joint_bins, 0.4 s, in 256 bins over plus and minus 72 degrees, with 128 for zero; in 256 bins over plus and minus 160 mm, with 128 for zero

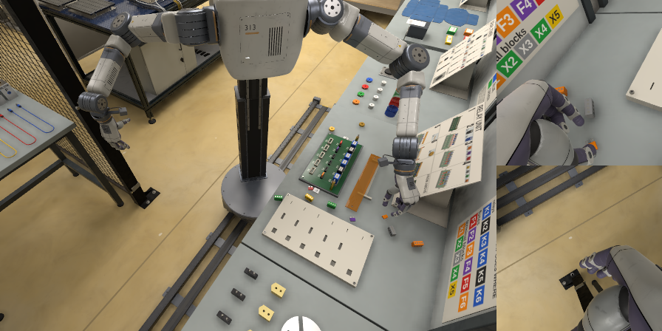R joints 107 134 -129 102 71 -75 -4, 62 -582 102, -66 24 -71, 67 -24 -70, 96, tips 15 -12 123, 21 106 124, 4 106 125, -13 107 122, -28 104 102. L joints 45 60 -72 84 46 -32 58, 591 369 68, 4 -22 -97, -98 -21 1, 15, tips 15 -26 124, 15 -68 126, 6 -43 74, -10 -41 66, -21 -39 59. Torso joints 820. Base. Camera 984 -191 910, -62 9 -78, 17 99 -2

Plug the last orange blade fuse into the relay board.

128 128 128 128 128 128 128 255 128 128 128 128 128 128 128 128 128 128 128 128 128 128 128 113 120 147 137 91 93 192 40 128 128 128 128 128 128 128 128 128 128 128 128 128 128 128 128 128 128 128
